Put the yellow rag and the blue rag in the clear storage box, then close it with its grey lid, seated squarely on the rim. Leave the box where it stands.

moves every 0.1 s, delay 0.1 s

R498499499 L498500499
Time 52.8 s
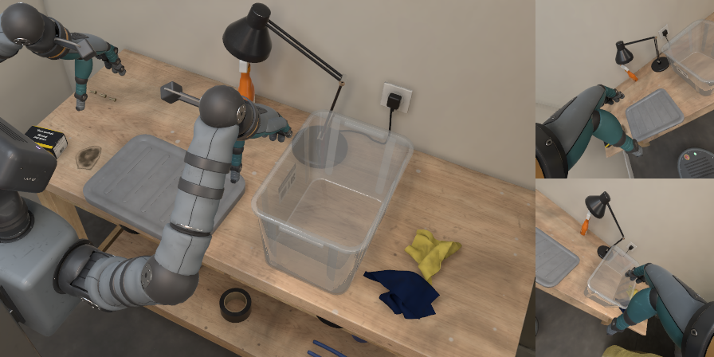C549 R494681422500600500546500589096t515488623i521606624m504606625r487607622l472604602e465680360 L422678463499600499454499411096t515512623i521394624m504394625r487393622l472396602e358669458

hold
Ri501500500r500489501l500498501
R498500500i502500500m501500500r500458494l502476507
Rm502500500r502436467l506446496
Rr503448447l507438468
Ri501500500r502476454l504461454
Rr501496475l502487462
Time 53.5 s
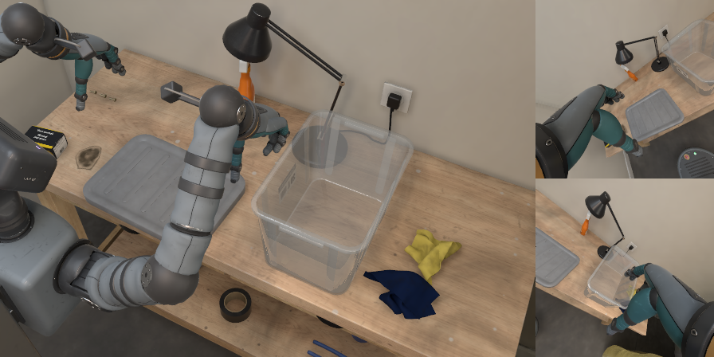C549 R494682423500600500546500589096t515488623i523606624m506606625r490540581l478542588e465680360 L422678463499600499454499411096t515512623i521394624m504394625r487393622l472396602e358669458

Rr500500493l500501484
Ri500498501r500500496l501500495
R502506497502502500500t500506501i500491501m500494500r500500498l501500497
R509516493504506500500t500511501i500487501m500488500
R518527489506509501500t500508501m500488500l500500499
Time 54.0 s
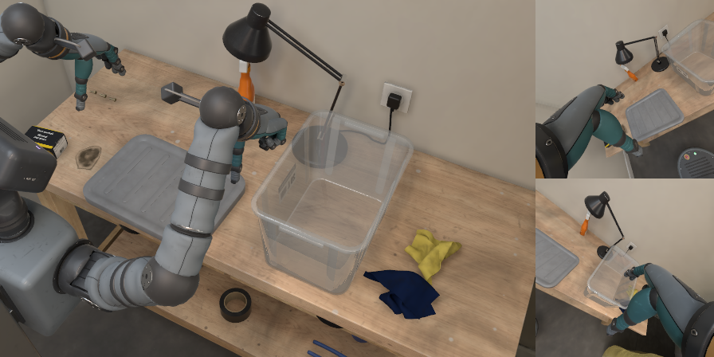C549 R495683422500600501547499588096t515489623i524602625m506605625r490540566l479539561e465681359 L421678463499600499454499411096t515512623i521394624m504394625r487393622l472396602e358669458

R525535488508512501500t500506500i500497500m500495500
R528539488510513501500t500502500
R529538489510513501500t500509501i500497500m500497500r500500499l500500499
R524531493508512501500t500503500i500498500r500501500l501500500
R517522496505509500500t500508501i500498500l500500499e517537504
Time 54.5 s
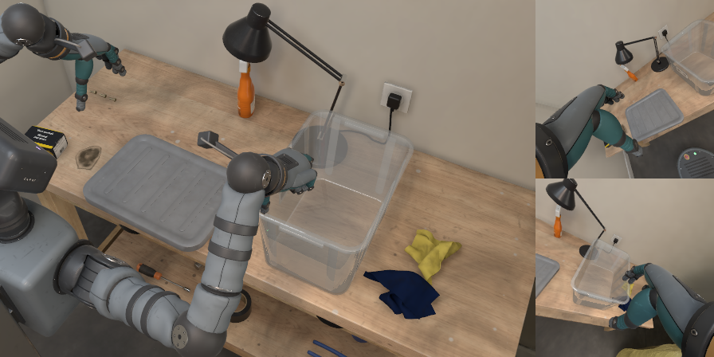C549 R510702417499598518565487575079t515500624i524593626m506595625r490540566l478539560e476704348 L422678462499600499454499411096t515512623i521394624m504394625r487393622l472396602e358669458

R513516496503507500500t500514500i500494501m500493500r500500498l501500498e514530507
R512515496503506500500t500498500i500501500m501500500r500500501l500500501e507522502
R513515496504506500500r500500501l500500501e496511491
R520520495506508501500e486501481
R528528494507511502500
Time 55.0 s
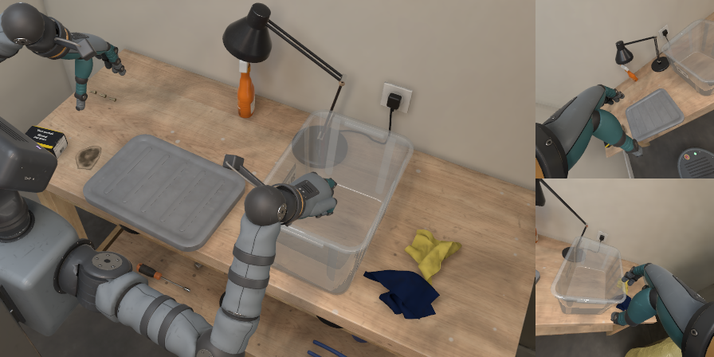C549 R519712416502596527575481563070t515506625i524590626m506590625r490540566l479539559e480719347 L422678463499600499454499411096t515512623i521394624m504394625r487393622l472396602e357669458

R533532494508513502500
R536534495509514501500
R536534495509515501500 L498500501
R536534494509514502500
R536533494509514502500
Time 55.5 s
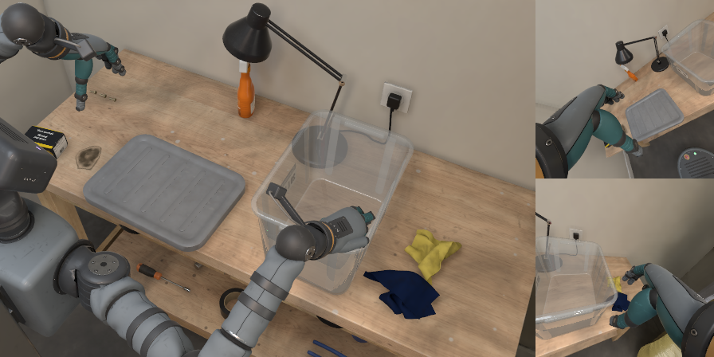C549 R538730414506591540589477540075t515502625i524592626m507592625r490540566l478539560e473720339 L422678463499600499454499411096t515512623i521394624m504394625r487393622l472396602e357669458

R536533494508514502500
R535534493508514502500
R535534493508514502500
R536535493508514503500
R536535493508514503500
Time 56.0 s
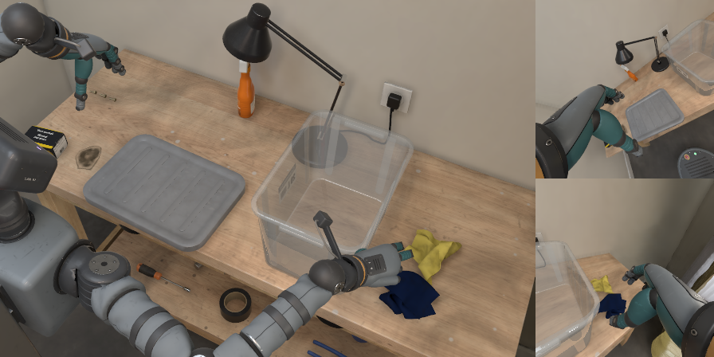C549 R559749411513584552597478512075t515502625i524592626m507592625r490540566l478539560e476721341 L422678463499600499454499411096t515512623i521394624m504394625r487393622l472396602e357669458

R535534492508515503500
R535534492507515503500 L498500499
R535533494507514503500
R535533495508514504500
R530527496507513504500
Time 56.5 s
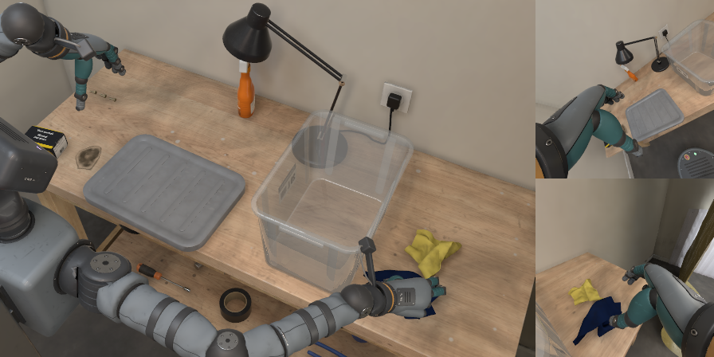C549 R579768408522577560598485484075t515502625i524592626m507592625r490540566l478539560e484726353 L422678463499600499454499411096t515512623i521394624m504394625r487393622l472396602e357669458

R523520497505510503500
R513512498502506501500
hold
R498499499500501500500
hold
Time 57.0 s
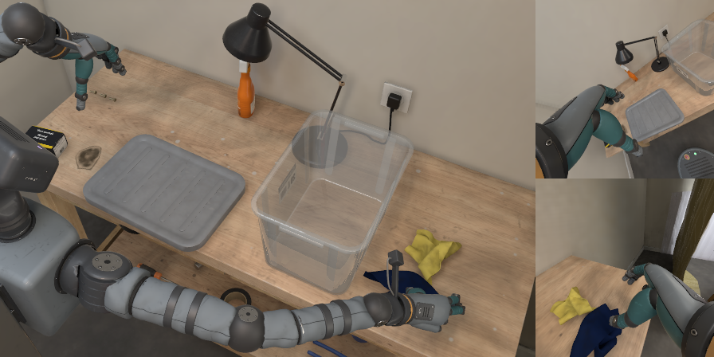C549 R591778408527573562595491469075t515502625i524592626m507592625r490540566l478539560e490733366 L422678463499600499454499411096t515512623i521394624m504394625r487393622l472396602e357669458

R497499500
R497503501e501504503 L499503500e503504499
R497510500e501511503 L498511500e503511499
R497516500e501519503 L498519500e503518500
R498521500e501523503 L498523499e502521501
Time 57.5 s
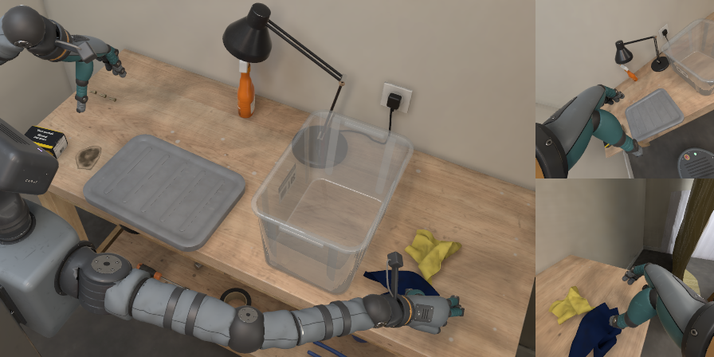C549 R591781408527573562595492469075t515502625i524592626m507592625r490540566l478539560e490737366 L422682463499600499454499411096t515512623i521394624m504394625r487393622l472396602e357673458

R497524500e501523504 L498524499e501522502
R497521500e501522503 L498522499e502521501
R497514500e500520501 L498516499e504519497
R497506500e500514500 L498508499e505513494
R497500499e499505500
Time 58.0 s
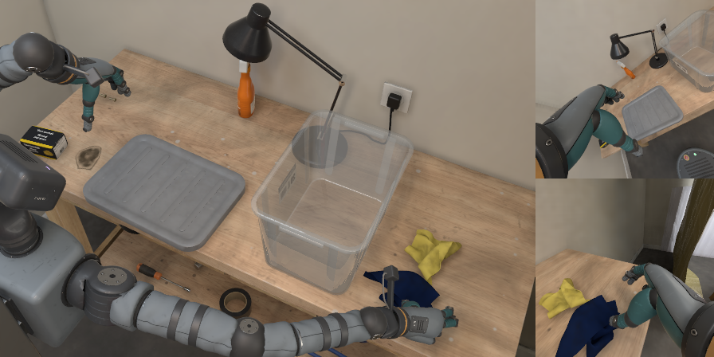C549 R591792408527574562595492469075t515502625i524592626m507592625r490540566l478539560e490746367 L422692463499600499454499411096t515512623i521394624m504394625r487393622l472396602e357682458

hold
hold
hold
R495507510
R493515518
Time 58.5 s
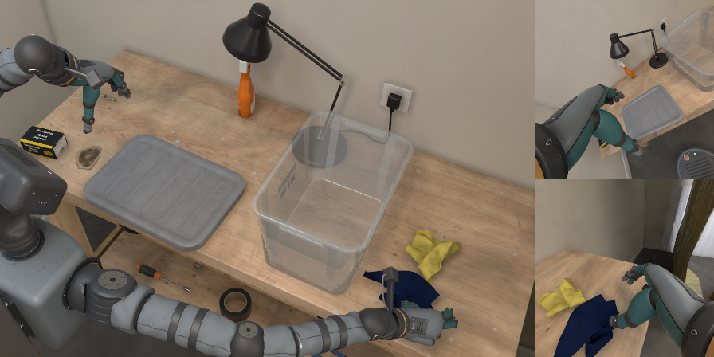C549 R590792407527573562595492469075t515502625i524592626m507592625r490540566l478539560e490747366 L422693463499600499454499411096t515512623i521394624m504394625r487393622l472396602e357684457

R492519523
R492521523
R493522519
R494521513
R495518509
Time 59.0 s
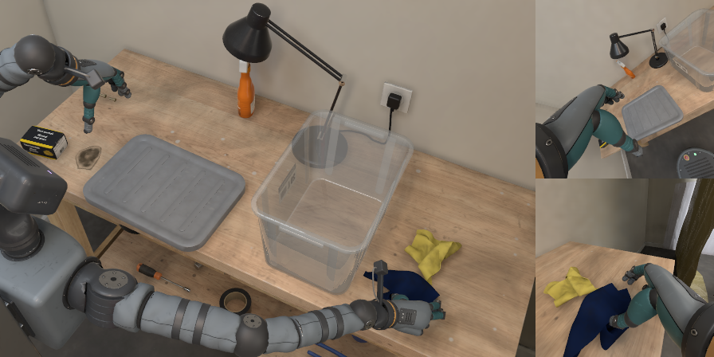C549 R588804419527573562595492469075t515502625i524592626m507592625r490540566l478539560e491752373 L422693463499600499454499411096t515512623i521394624m504394625r487393622l472396602e357684458

R496514506
R496507503
hold
hold
hold
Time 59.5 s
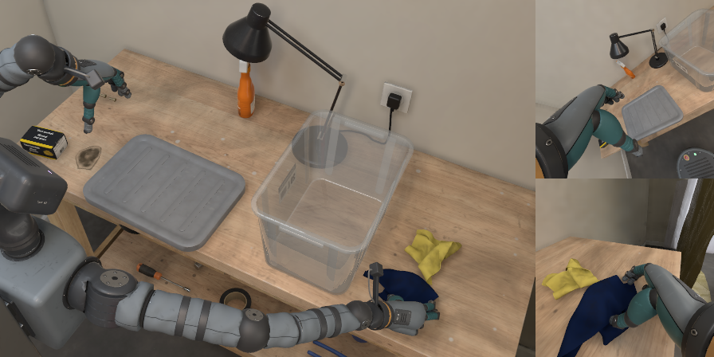C549 R587810421527573562595492469075t515502625i524592626m507592625r490540566l478539560e492754376 L422693463499600499454499411096t515512623i521394624m504394625r487393622l472396602e357684457

hold
Rt499500499
Rt500503500i500496500m500495500
Rt500504500
Rt500506500m500495500
Ri500496500m500495500
Rt499504500i500496500m500495500
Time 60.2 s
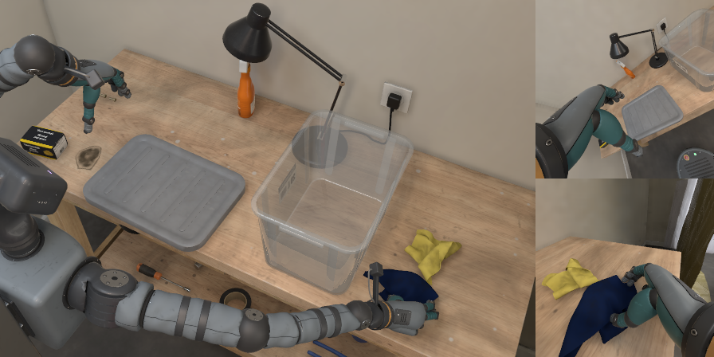C549 R587810421527573562595492469065t516507624i524588626m507586625r490540566l478539560e492754376 L422693463499600499454499411096t515512623i521394624m504394625r487393622l472396602e357684457

Rt499504500m500495500
Rt500505500i500496500m500495500
Ri500496500m500495500
Rt500504500i500496500m500495500
Rt500504500i500495500m500495500
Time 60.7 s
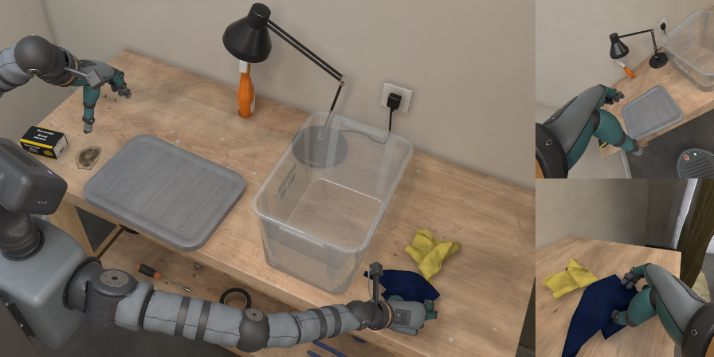C549 R587810421527573562595492469054t515512624i523582626m507579625r490540566l478539560e492754376 L422693463499600499454499411096t515512623i521394624m504394625r487393622l472396602e357684457

Rt500504500i500495500m500495500
Rt500504500i500495500m500495500
Rt500504500i500494500m500495500
Rt500504500i500494500m500495500
Rt500504500i500494500m500495500
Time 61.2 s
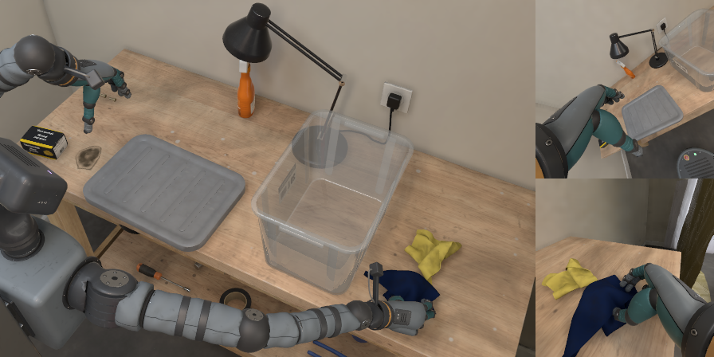C549 R587810421527573562595492469039t515518624i523573626m507570625r490540566l478539560e492754376 L422693463499600499454499411096t515512623i521394624m504394625r487393622l472396602e357684457

Rt500504500i500494500m500495500
Rt500505500i500494500m500495500
Rt500505500i500494500m500495500
Rt500505500i500494500m500494500
Rt499505500i500494500m500494500
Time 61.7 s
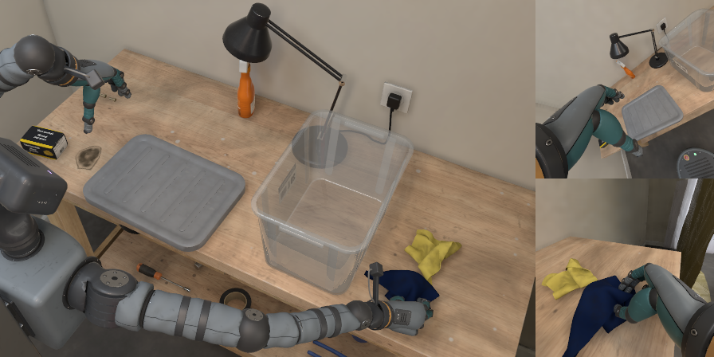C549 R587810421527573562595492469026t516523625i523565626m507564626r490540566l478539560e492754376 L422693463499600499454499411096t515512623i521394624m504394625r487393622l472396602e357684457

Rt499505500i500494500m500494500
Rt500506500i500494500m500494500
Rt500506500i500493500m500494500
Rt500506500i500493500m499494500
Rt500506499i500493499m499493499
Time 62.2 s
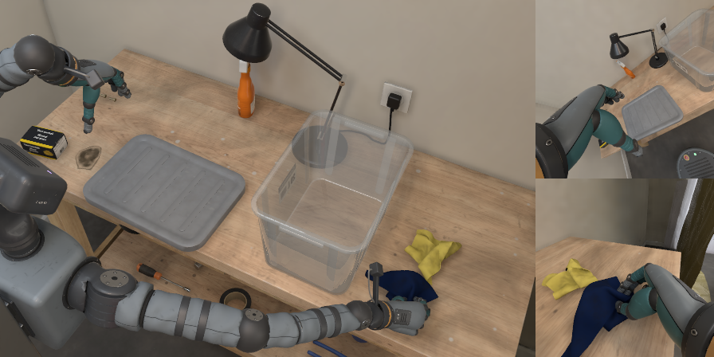C549 R587810421527573562595492469010t515531625i524556626m507556626r490540566l478539560e492754376 L422693463499600499454499411096t515512623i521394624m504394625r487393622l472396602e357684457

Rt500506499i500493498m500493499
Rt500506499i500494498m500493499
Rt500505500i500496499
R497498500t500502500i499498500m499498499
R498489500t501514496i498495498m499492496r500500499l501500499
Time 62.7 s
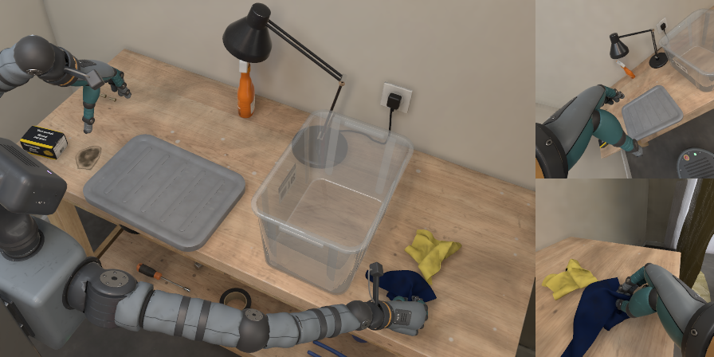C549 R587809421527574562595492469001t515534625i525549625m507550627r490540566l478539560e492754376 L422693463499600499454499411096t515512623i521394624m504394625r487393622l472396602e357684457

R500477499499500499500t502527489i496488495m498486492r500500497l501500497
R500464497498500498500t504536483i494484492m498481489
R499455496498499499500m497482489r500500497
R499450496497499499500t504535483i493485493r500500497l501500497
R498450498497499499500
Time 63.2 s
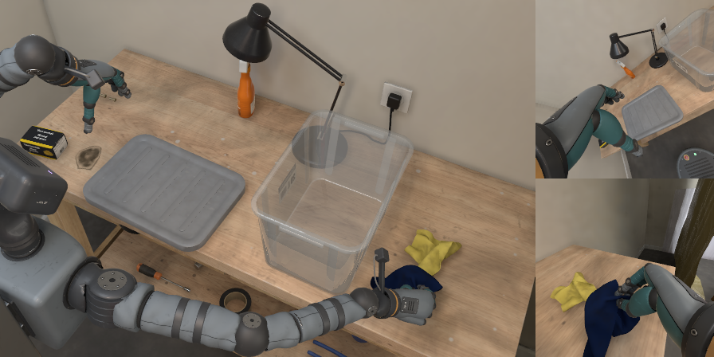C549 R589790420528576559595489470000t515536625i525548625m506548626r490540563l479539556e491747370 L422693462499600499454499411096t515512623i521394624m504394625r487393622l472396602e357684457

R498450499497499499500t504536483r500500497 L498500500
R497450500496498499500i495484492r500500497l500500498
R494450501496498500500l500500498
R492451503497498500500i495483492r500501497l500501498
R491457504497498500500
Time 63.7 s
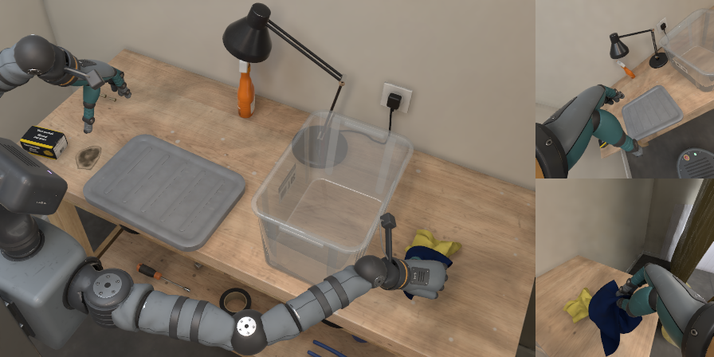C549 R588763420527579555595486474000t515536625i523549625m506548626r490540559l479539553e491742370 L422693463499600499454499411096t515512623i521394624m504394625r487393622l472396602e357684458

R492466503497498500500l500501499e502488511
R495480502r499501499l500501499e502491508
hold
Rl500501499
Rr500501499l500501499
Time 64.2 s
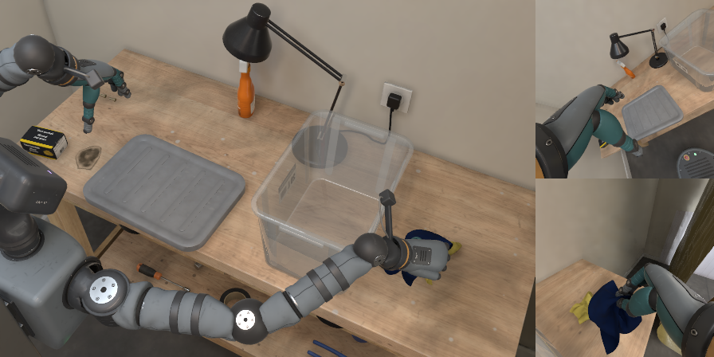C549 R586754421525581553596486476000t515536625i524548625m506548626r490542557l478541551e492738372 L422693463499600499454499411096t515512623i521394624m504394625r487393622l472396602e357684458

R497499499
Rr500501499
hold
hold
Rr500501500
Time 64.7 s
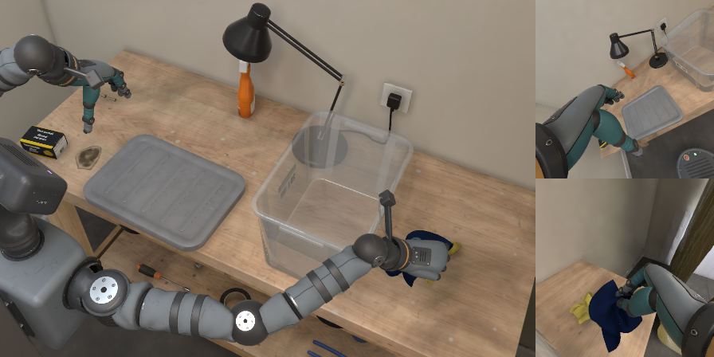C549 R586754421526581553596486476000t515536625i524548625m506548626r490543556l478542551e492739372 L422693463499600499454499411096t515512623i521394624m504394625r487393622l472396602e357684458

hold
hold
hold
hold
hold
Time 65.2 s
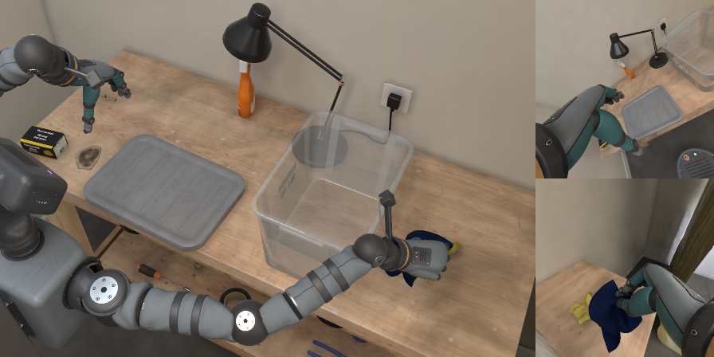C549 R586754421526581553596486476000t515536625i524548625m506548626r490543556l478542551e492739372 L422693463499600499454499411096t515512623i521394624m504394625r487393622l472396602e357684458

hold
hold
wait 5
R495486502498500500500
R491472505497499500500
R486462509497498500500
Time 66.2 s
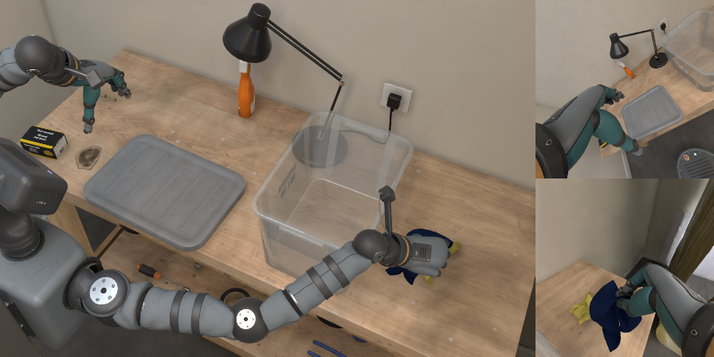C549 R585750421525582552596485476000t515536625i524548625m506548626r490543556l478542551e492738373 L422693462499600499454499411096t515512623i521394624m504394625r487393622l472396602e357684458

R482458513496497500500
R477457517495497500500
R473460519495498501500
R470465522495497501500
R467471526495497501500e496482515
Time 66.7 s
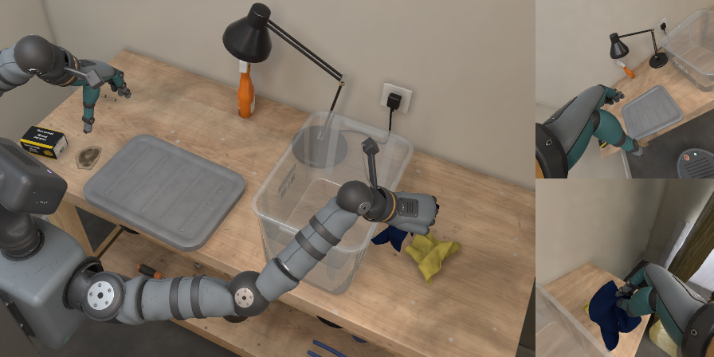C549 R572726431522586545597484483000t515536625i524548625m506548626r490543556l478542551e491727383 L422693463499600499454499411096t515512623i521394624m504394625r487393622l472396602e357684458

R463480529495497502500e496485511
R460489530495496502500e498493509
R460502530494495503500
R462513529494495504500
R466524526493494505500
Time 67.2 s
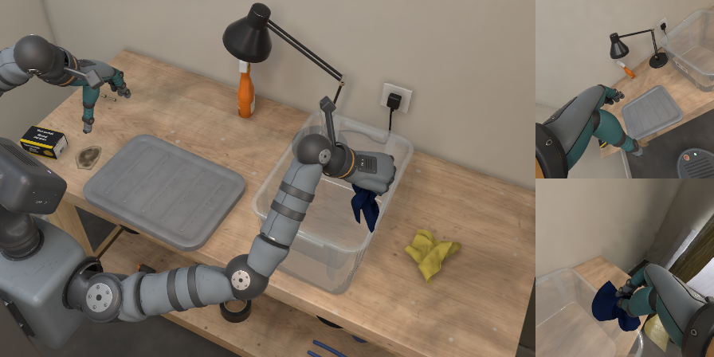C549 R553723446516591538599487491000t515536625i524548625m506548626r490543556l478542551e490723386 L421693463499600499454499411096t515512623i521394624m504394625r487393622l472396602e357684457

R470532522492493505500
R475538517492493505500
R479543514492493506500
R483546512492493507500
R486547509491492506500e502510501
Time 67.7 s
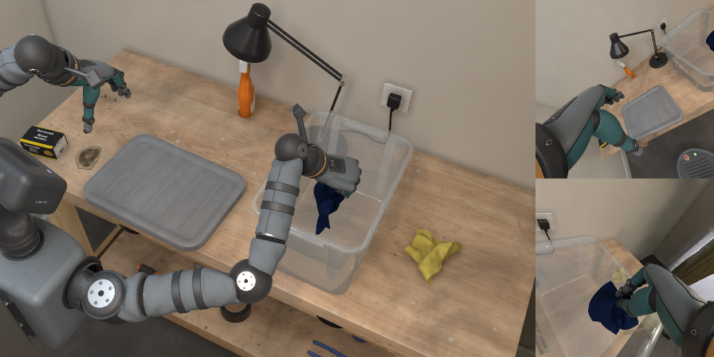C549 R538746457501597523600497506000t515536625i524548625m506548626r490543556l478542551e492731388 L422693463499600499454499411096t515512623i521394624m504394625r487393622l472396602e357684457

R490548507491492506500
R492548506492493506500
R495548506492493506500
R497548505492493506500
R499547505493493506500
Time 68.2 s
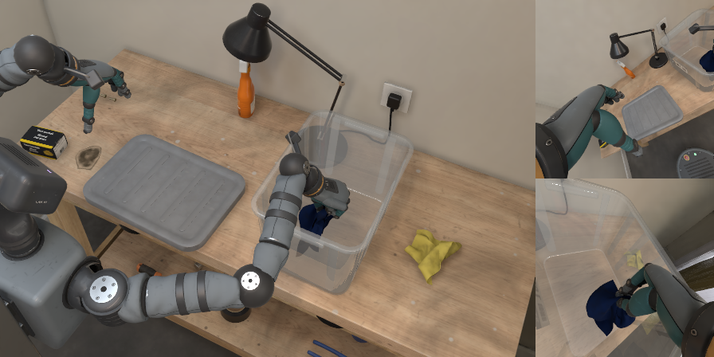C549 R535774460488599505598511519000t515536625i524548625m506548626r490543556l478542551e493738390 L422693463499600499454499411096t515512623i521394624m504394625r487393622l472396602e357684457

R500545505494494505500
R500536504495496504500
R500525503497497502500e499505512
R499512502499498501500
hold
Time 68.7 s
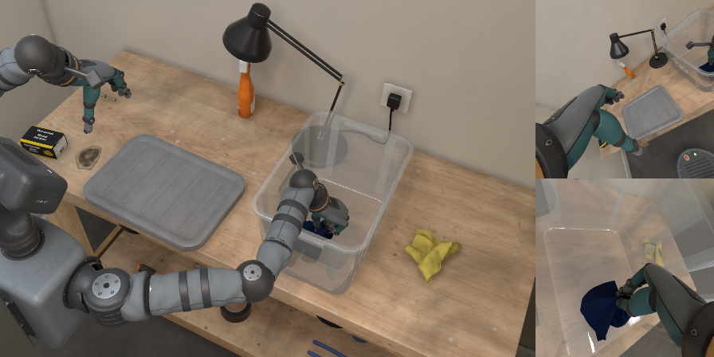C549 R535791462481598496595519525000t515536625i524548625m506548626r490543556l478542551e493742395 L422693463499600499454499411096t515512623i521394624m504394625r487393622l472396602e357684457

R498499499
hold
hold
hold
R497499499
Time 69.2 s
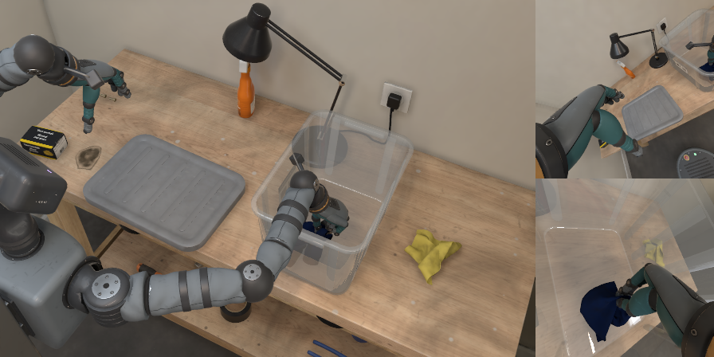C549 R535791462481598496595519525000t515536625i524548625m506548626r490543556l478542551e493742395 L422693463499600499454499411096t515512623i521394624m504394625r487393622l472396602e357684457

hold
hold
R498498499
hold
hold
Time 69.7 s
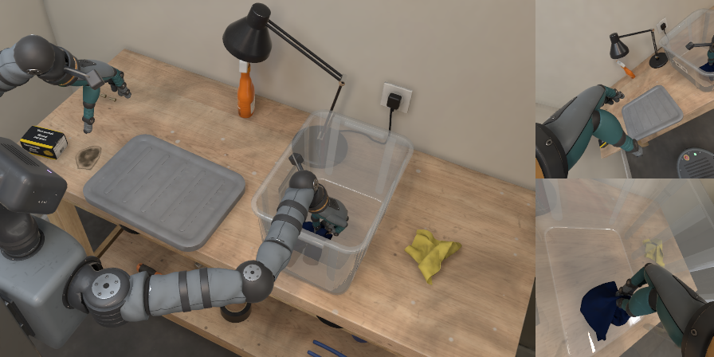C549 R535791461481598496595519525000t515536625i524548625m506548626r490543556l478542551e493742395 L422693463499600499454499411096t515512623i521394624m504394625r487393622l472396602e357684457

hold
hold
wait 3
Rt504534484i495485493m498484490
Rt501515496i500503501m500503499r500499502l500499501
Rt500477503i503534505m501536504r500498506l501498505
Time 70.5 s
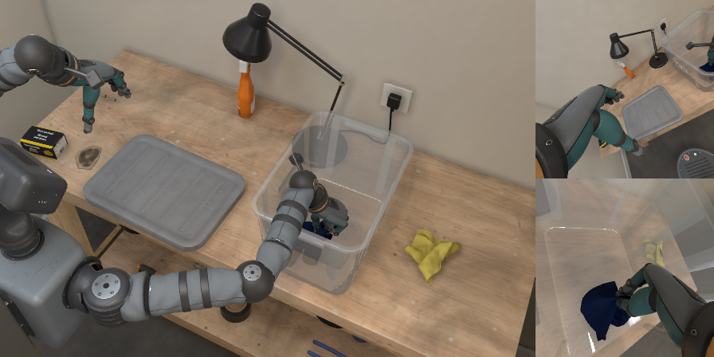C549 R535791461481598496595519525000t515536625i523548625m506548626r490543556l478542551e493742395 L422693463499600499454499411096t515512623i521394624m504394625r487393622l472396602e357684457

Rt500454499i503549502m500555501l501497506
Rt500449497i502549497m499548499l501499507
Rt500468495i497527496m499525496r500500502
Ri497514496m500510497r500500502
Rr500500502
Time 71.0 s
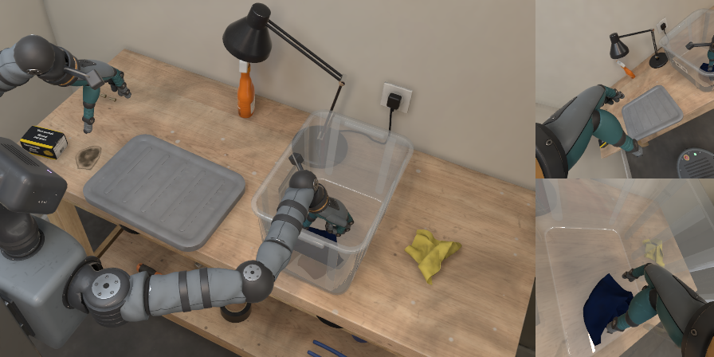C549 R535791461481598496595519525096t515489623i525600626m506603626r490541563l479539559e493742395 L422693463499600499454499411096t515512623i521394624m504394625r487393622l472396602e357684457

Rt500499500r500500502l500500501
hold
Rr500499501
Rr500499501
hold
Rr500500501
R498496499
R497484498502501498500
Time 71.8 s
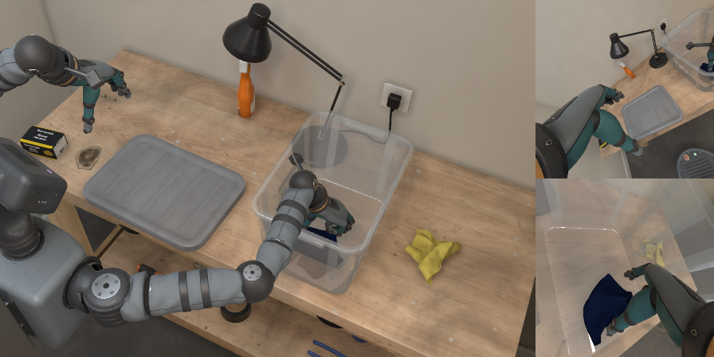C549 R535791461481598496595519525096t515488623i523604625m506606625r490540566l479539560e493742395 L422693463499600499454499411096t515512623i521394624m504394625r487393622l472396602e357684457

R496471497504503497500
R495458497506505496500
R495450499508505495500
R497448499510506495500
R500448499511507495500e499485497
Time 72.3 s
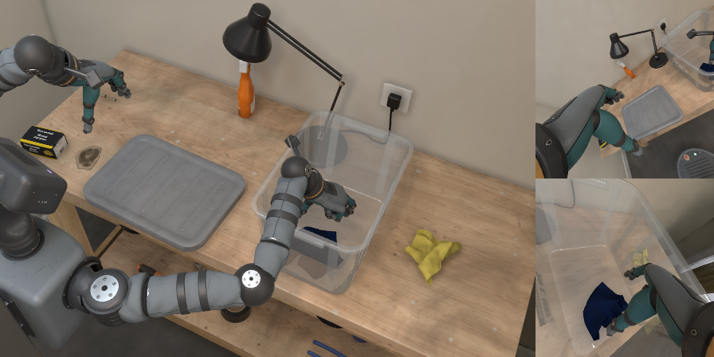C549 R534771461488599509597510520096t515488623i523604625m506606625r490540566l479539560e493738391 L422693463499600499454499411096t515512623i521394624m504394625r487393622l472396602e357684457

R505448497512508495500
R510451494513508495500
R517455489514508496500
R524460485515508496500
R530468480515508496500
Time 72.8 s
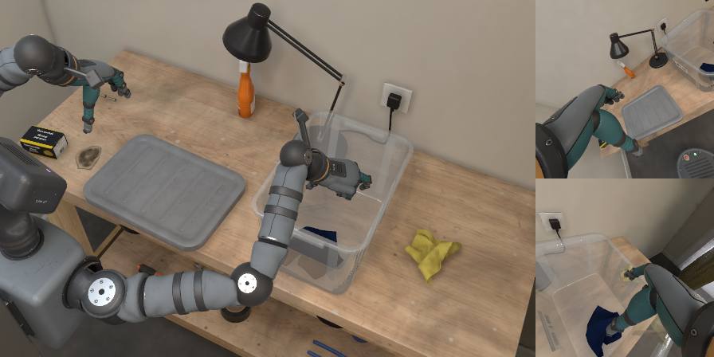C549 R543742458501593537600497504096t515488623i523604625m506606625r490540566l479539560e492731386 L422693463499600499454499411096t515512623i521394624m504394625r487393622l472396602e357684457

R535476476514508496500
R540486473513508497500
R541494473513507497500
R541501473513507497500
R541508474513507498500
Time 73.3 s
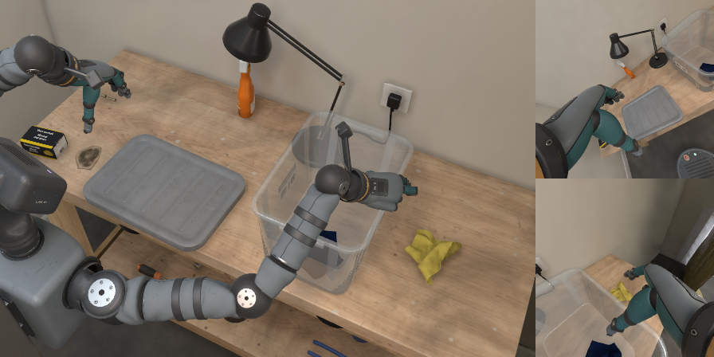C549 R563735447511582557599494490096t515488623i523604625m506606625r490540566l479539560e492732382 L422693463499600499454499411096t515512623i521394624m504394625r487393622l472396602e357684458

R540516476513507498500e500506496
R538525480514507498500e501508498
R533534485515507499500
R526542491516507499500
R518547498516507499500
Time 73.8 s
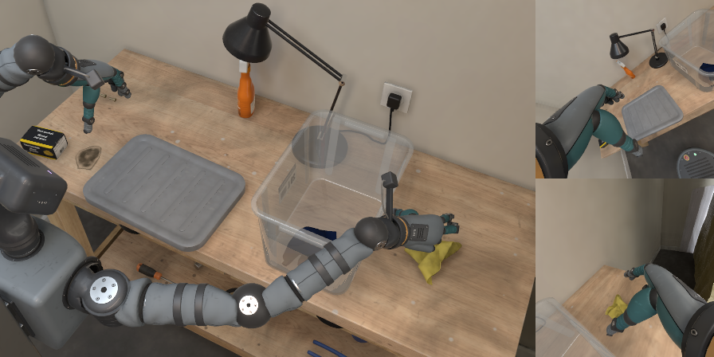C549 R587750437521561576597497475096t515488623i523604625m506606625r490540566l479539560e493739379 L422693463499600499454499411096t515512623i521394624m504394625r487393622l472396602e357684457

R510547502515507500500
R503540503512505501500
R498529502509504501500
R497514501
hold
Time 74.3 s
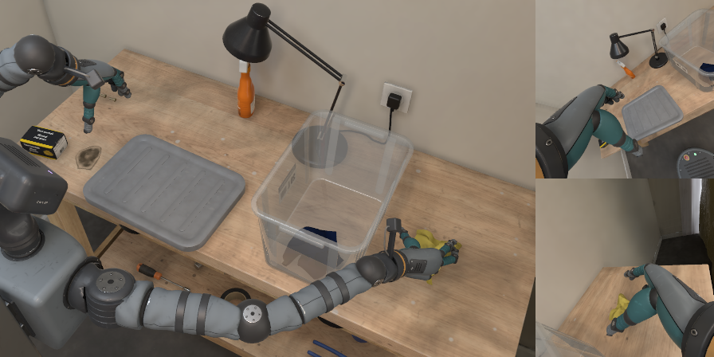C549 R591768438528546584594504467096t515488623i523604625m506606625r490540566l479539560e492747377 L422693463499600499454499411096t515512623i521394624m504394625r487393622l472396602e357684458

hold
R496499500
hold
R497500499 L498501499
R497503499e500504503 L498505499e503505500
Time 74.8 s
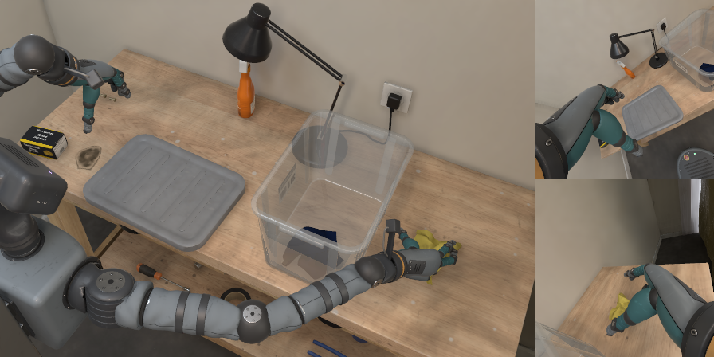C549 R591768439528546584594504467096t515488623i523604625m506606625r490540566l479539560e492747377 L422693463499600499454499411096t515512623i521394624m504394625r487393622l472396602e357684457

R497509500e500510503 L498511500e503512500
R497516500e500518503 L498517500e503518500
R497522500e500522503 L498522500e502521502
R497523500e500522503 L498524499e501521503
R497520500e500520503 L498522499e501520501
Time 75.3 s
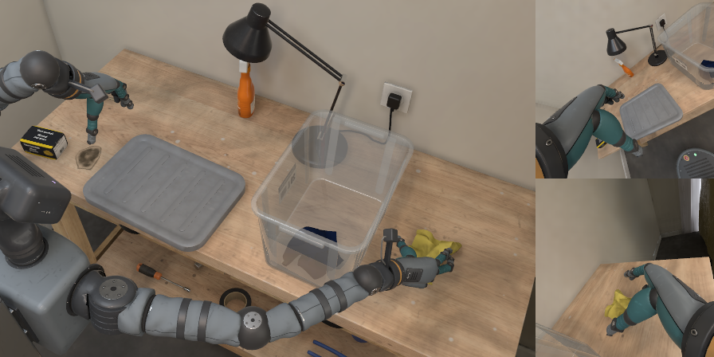C549 R591777439528546584594504467096t515488623i523604625m506606625r490540566l479539560e492754377 L422702463499600499454499411096t515512623i521394624m504394625r487393622l472396602e357691458

R497518500e500520503 L498520499e502520499
R497519499e500521502 L498520499e503521500
R497519499e500521502 L498520499e503521500
R497518500e500520502 L498519500e503520499
R497518500e500520503 L498519500e502520499
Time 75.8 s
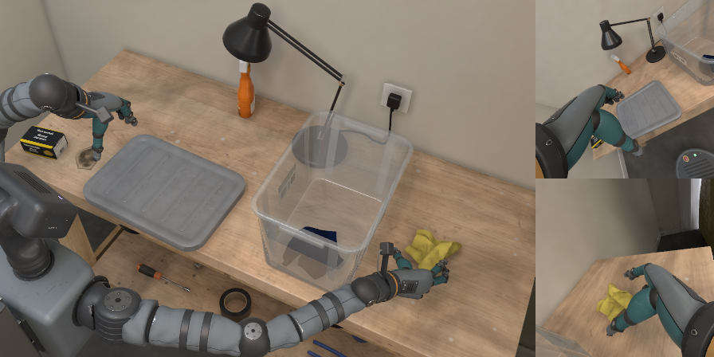C549 R591789439528546584594504467096t515488623i523604625m506606625r490540566l479539560e492765377 L422713463499600499454499411096t515512623i521394624m504394625r487393622l472396602e357702459

R497517499e500520503 L498519499e503520499
R497517499e500520503 L498519499e503520499
R498516500e500520503 L498517499e503519498
R498512500e500518503 L498513499e505518495
R497505500e500510502 Le504511496
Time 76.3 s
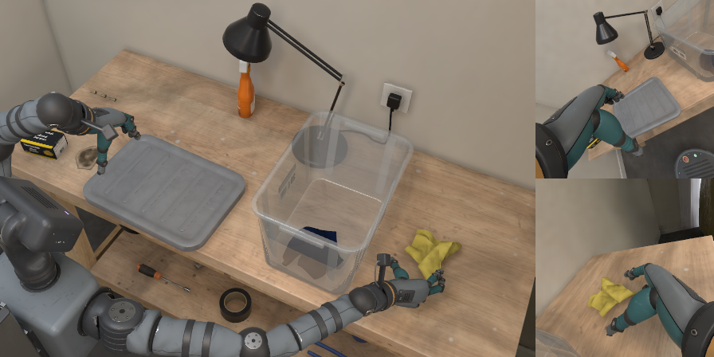C549 R591800439528546584594504467096t515488623i523604625m506606625r490540566l479539560e493778377 L422724463499600499454499411096t515512623i521394624m504394625r487393622l472396602e357715458

hold
hold
L498501500
hold
hold
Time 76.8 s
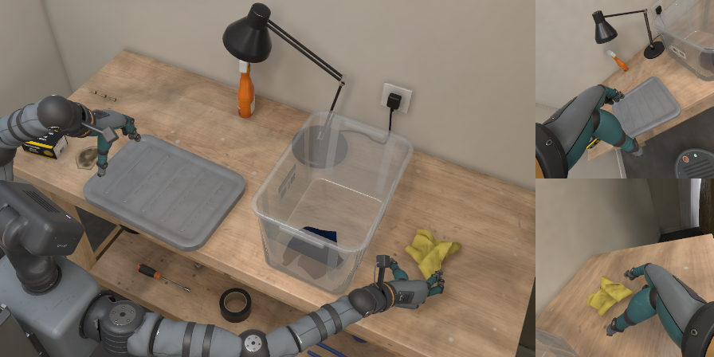C549 R591800439528546584594504467096t515488623i523604625m506606625r490540566l479539560e493778377 L422724463499600499454499411096t515512623i521394624m504394625r487393622l472396602e357715458

R496501504498498500500
R494503509496497500500
R494504511495496500500
R495505510493496500500
R495505509493497500500
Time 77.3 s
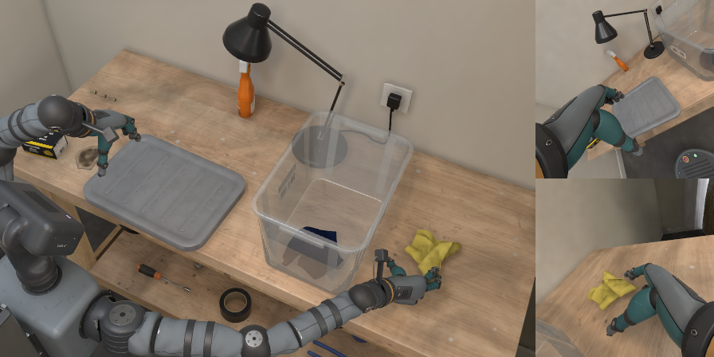C549 R589802443523553582596502472096t515488623i523604625m506606625r490540566l479539560e493778381 L422724463499600499454499411096t515512623i521394624m504394625r487393622l472396602e357715458

R495506509493497500500
R496507508493497500500
R495509508493497501500
R495511507493498501500
R496511504494499500500
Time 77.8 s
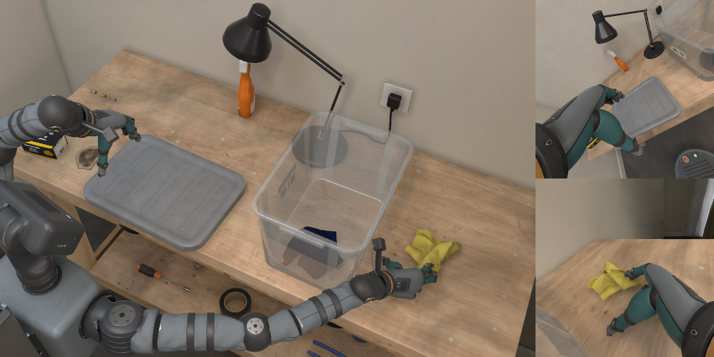C549 R588808447518564575597500477096t515488623i523604625m506606625r490540566l479539560e493779389 L422724463499600499454499411096t515512623i521394624m504394625r487393622l472396602e357715458

R497507501
R497503500499500500500
R497501500499500500500m499500500
R497500500
Rm498500500
